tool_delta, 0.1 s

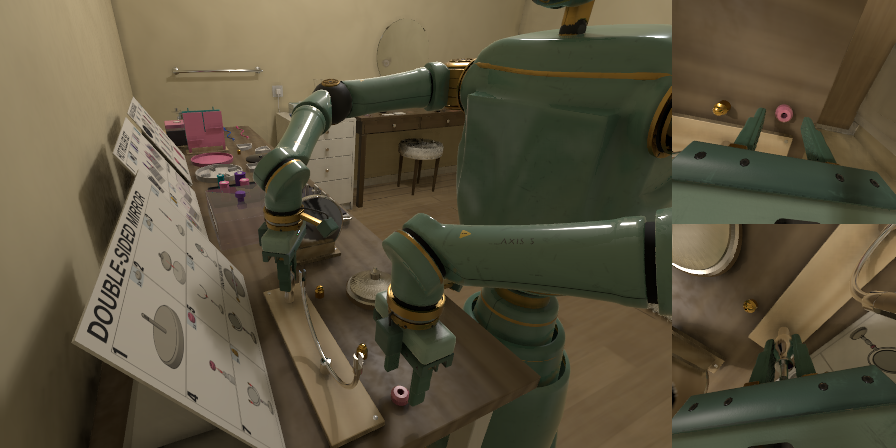R -85 397 543, 0 100 1, -18 1 -98, 23. L 103 417 340, 1 100 0, 42 0 -91, 50. Camera 459, 1 45 89, 100 -2 0

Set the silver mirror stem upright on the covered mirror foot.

R504498470500500497477 L500500500
